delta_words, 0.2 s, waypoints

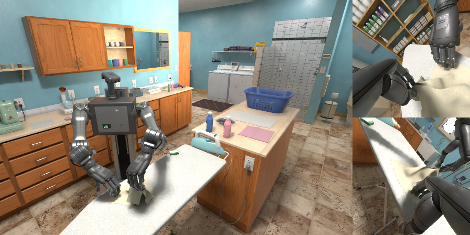R -373 714 773, -1 100 -5, 99 0 -14, 93, tips 18 2 148, 25 112 150, 4 114 149, -15 111 145, -33 112 128. L -183 621 698, 9 99 -10, 66 1 75, 1, tips 19 -46 146, 25 -69 148, 4 -61 149, -15 -60 145, -32 -63 130. Camera 1611, 0 36 93, 100 1 0

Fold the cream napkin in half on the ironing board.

R left 21 down 5 away 20 tipaway 1 tipleft 1 close 4t500502500i500497499m502494500r500500500l500500500 L right 0 close 1t499498499i500501500m500502499r500498500l500500500
